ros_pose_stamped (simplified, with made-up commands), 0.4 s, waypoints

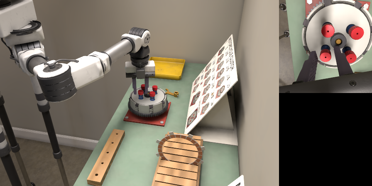R 649 86 117, 0 0 -100, 95 30 0, 34. Base. Camera 895 -813 685, -23 82 -53, 97 25 -3
pose: {position: {x: 0.6489, y: 0.0863, z: 0.1172}, orientation: {x: -0.590, y: -0.807, z: 0.002, w: 0.000}}
gripper: {position: 0.0341}
base: {forward: 0.0000, left: 0.0000, turn_left: 0.000}

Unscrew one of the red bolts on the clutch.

pose: {position: {x: 0.6494, y: 0.0859, z: 0.1163}, orientation: {x: -0.897, y: -0.442, z: -0.002, w: -0.001}}
base: {forward: 0.0000, left: -0.0004, turn_left: 0.000}
